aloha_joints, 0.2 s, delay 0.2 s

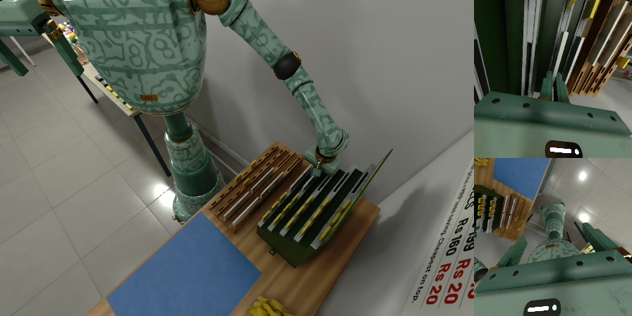R joints 122 25 -93 106 -96 112 -136, 342 -64 714, 0 0 -100, 0 -100 0, 110. L joints 0 46 6 63 74 -90 -39, 292 598 230, 0 0 -100, -67 -74 0, 5. Torso joints 711. Base. Camera 728 337 959, -57 -4 -82, -3 100 -3
[-0.004, 0.807, 0.100, 1.108, 1.298, -1.569, -0.678, 0.04, 2.129, 0.429, -1.627, 1.849, -1.675, 1.958, -2.366, 1.00, 0.711, 0.000, 0.000, 0.000]

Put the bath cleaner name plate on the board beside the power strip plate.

[0.013, 0.793, 0.087, 1.069, 1.276, -1.535, -0.708, 0.00, 2.129, 0.429, -1.627, 1.849, -1.675, 1.958, -2.366, 1.00, 0.711, 0.000, 0.000, 0.000]
